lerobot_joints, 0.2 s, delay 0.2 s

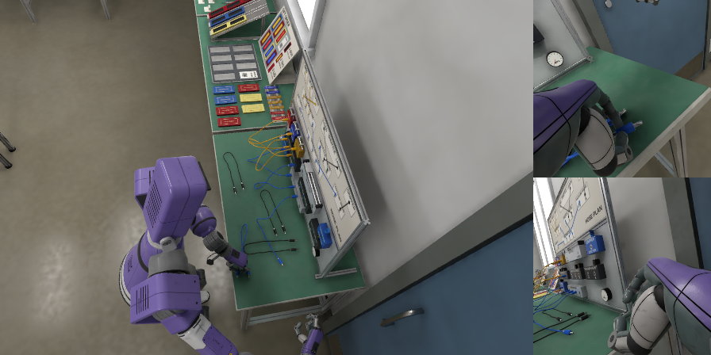R joints 59 46 -80 37 1 76 102, 475 -264 120, -10 86 -50, 80 37 47, 12, tips 18 28 106, 18 66 108, 6 43 74, -10 40 66. L joints 14 35 -62 124 -7 -58 59, 254 -5 16, -2 -23 -97, -94 32 -6, 0, tips 18 -38 105, 19 -60 107, 6 -44 68, -10 -41 60. Torso joints 525. Base. Camera 167 -446 1576, 17 50 -85, 98 -19 8
{"right_j1.pos": 58.7, "right_j2.pos": 46.4, "right_j3.pos": -79.6, "right_j4.pos": 37.1, "right_j5.pos": 0.9, "right_j6.pos": 76.3, "right_j7.pos": 102.4, "right_grip.pos": 12, "right_thumb_x.pos": 17.6, "right_thumb_y.pos": 28.0, "right_thumb_z.pos": 106.1, "right_index_x.pos": 17.7, "right_index_y.pos": 66.2, "right_index_z.pos": 107.8, "right_middle_x.pos": 6.5, "right_middle_y.pos": 43.3, "right_middle_z.pos": 73.8, "right_ring_x.pos": -10.0, "right_ring_y.pos": 39.9, "right_ring_z.pos": 66.1, "left_j1.pos": 13.7, "left_j2.pos": 34.9, "left_j3.pos": -62.2, "left_j4.pos": 123.7, "left_j5.pos": -7.4, "left_j6.pos": -58.5, "left_j7.pos": 59.1, "left_grip.pos": 0, "left_thumb_x.pos": 18.2, "left_thumb_y.pos": -37.7, "left_thumb_z.pos": 105.4, "left_index_x.pos": 18.5, "left_index_y.pos": -60.1, "left_index_z.pos": 107.3, "left_middle_x.pos": 6.4, "left_middle_y.pos": -43.6, "left_middle_z.pos": 67.7, "left_ring_x.pos": -9.8, "left_ring_y.pos": -41.2, "left_ring_z.pos": 59.8, "t1.pos": 525.1, "forward.pos": 0.0, "left.pos": 0.0, "turn_left.pos": 0.0}

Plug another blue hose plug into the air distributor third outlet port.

{"right_j1.pos": 58.7, "right_j2.pos": 46.4, "right_j3.pos": -79.6, "right_j4.pos": 37.1, "right_j5.pos": 0.9, "right_j6.pos": 76.3, "right_j7.pos": 102.4, "right_grip.pos": 12, "right_thumb_x.pos": 17.6, "right_thumb_y.pos": 27.9, "right_thumb_z.pos": 106.1, "right_index_x.pos": 17.7, "right_index_y.pos": 66.2, "right_index_z.pos": 107.8, "right_middle_x.pos": 6.5, "right_middle_y.pos": 43.2, "right_middle_z.pos": 73.2, "right_ring_x.pos": -10.0, "right_ring_y.pos": 39.8, "right_ring_z.pos": 65.5, "left_j1.pos": 13.7, "left_j2.pos": 35.0, "left_j3.pos": -62.2, "left_j4.pos": 124.0, "left_j5.pos": -7.1, "left_j6.pos": -58.8, "left_j7.pos": 59.0, "left_grip.pos": 0, "left_thumb_x.pos": 18.2, "left_thumb_y.pos": -40.7, "left_thumb_z.pos": 103.6, "left_index_x.pos": 18.5, "left_index_y.pos": -55.9, "left_index_z.pos": 105.4, "left_middle_x.pos": 6.4, "left_middle_y.pos": -43.6, "left_middle_z.pos": 64.5, "left_ring_x.pos": -9.9, "left_ring_y.pos": -42.5, "left_ring_z.pos": 56.6, "t1.pos": 525.1, "forward.pos": 0.0, "left.pos": 0.0, "turn_left.pos": 0.0}
